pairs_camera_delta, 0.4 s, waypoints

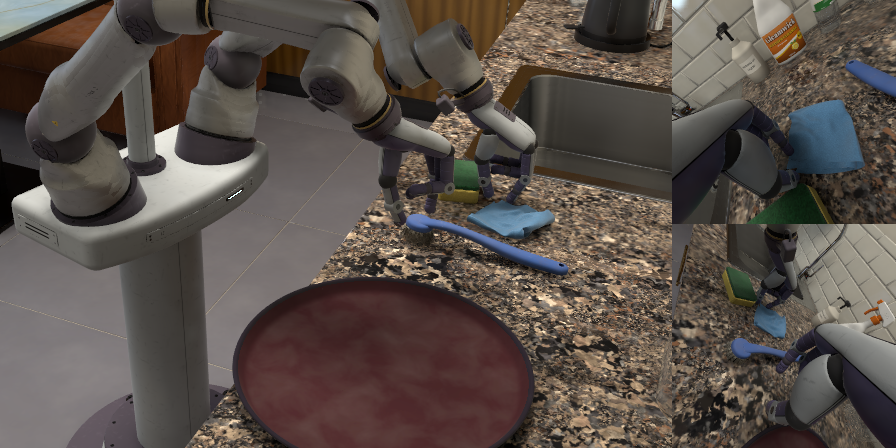R 111 -20 1203, 8 92 39, 86 -26 43, 18, tips 16 23 137, 25 79 138, 6 36 99, -11 31 88. L 268 -53 1422, -5 87 48, -97 -16 20, 4, tips 16 -32 137, 24 -68 139, 5 -36 99, -11 -31 88. Camera 694, 4 -86 -51

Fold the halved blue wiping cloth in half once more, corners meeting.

R: position x=+0 y=+0 z=+0 thumb thumb_x=+0 thumb_y=+0 thumb_z=+1 index index_x=-1 index_y=+0 index_z=+0 middle middle_x=+0 middle_y=+0 middle_z=+0 ring ring_x=+0 ring_y=+0 ring_z=+0 | L: position x=+7 y=-12 z=-8 grip=-2 thumb thumb_x=+1 thumb_y=-2 thumb_z=+0 index index_x=+0 index_y=+0 index_z=+0 middle middle_x=+0 middle_y=+0 middle_z=+0 ring ring_x=+0 ring_y=+0 ring_z=+0
